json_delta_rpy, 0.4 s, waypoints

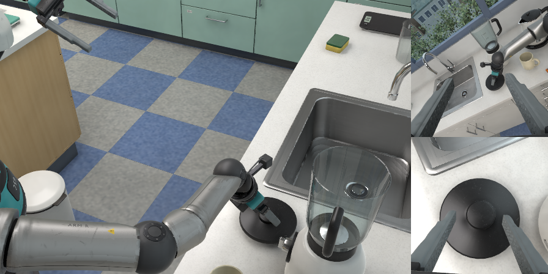R 618 -53 58, 49 13 -86, 24 -97 -1, 72. L 311 156 512, 67 -60 -44, -74 -51 -44, 80. Camera 230 -710 942, 25 72 -65, 94 -34 -1

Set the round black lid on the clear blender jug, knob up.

{"right": {"position": {"x": 5.2, "y": -0.5, "z": -17.5}, "rotation": {"roll": -0.2, "pitch": -0.4, "yaw": 0.0}, "grip": 0.80}, "left": {"position": {"x": -0.1, "y": -0.1, "z": 0.0}}}
